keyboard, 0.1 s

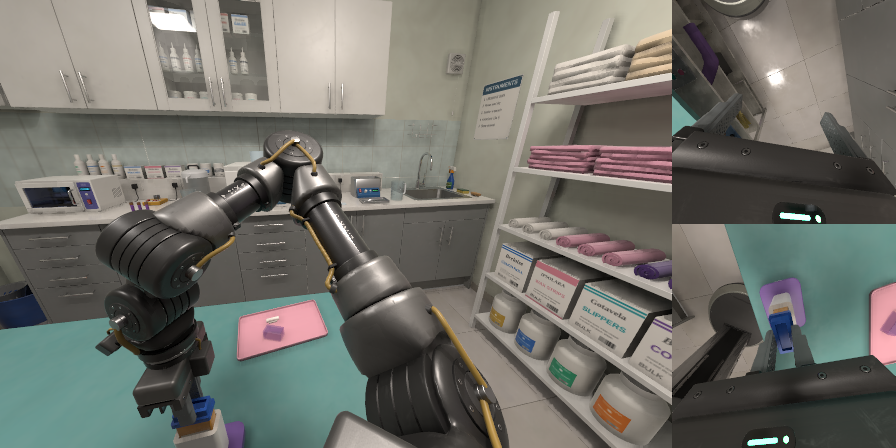R -233 398 239, -1 100 0, -22 0 98, 22. L -548 295 -319, 0 100 0, -44 0 -90, 110. Base. Head -64 20. Camera 558, 0 34 94, 100 0 0

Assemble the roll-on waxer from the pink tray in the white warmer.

R> z14
